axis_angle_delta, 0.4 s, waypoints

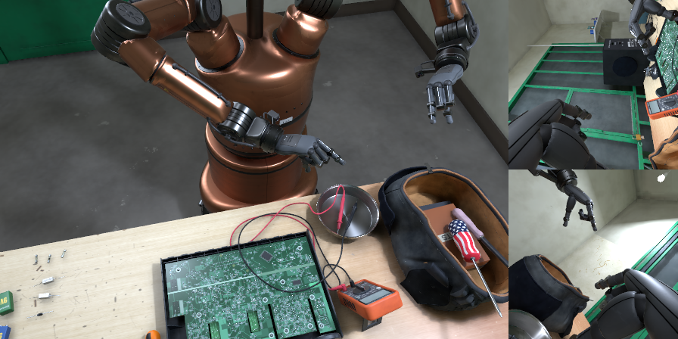R 534 38 170, 39 57 -72, 45 57 69, 61, tips 12 -11 103, 13 89 104, 5 37 62, -8 33 55. L 553 266 286, 79 -7 -61, -35 77 -54, 61, tips 12 10 103, 13 -89 104, 6 -37 62, -8 -34 55. Camera 1043 -228 895, -59 12 -80, 21 98 0

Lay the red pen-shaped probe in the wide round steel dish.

done
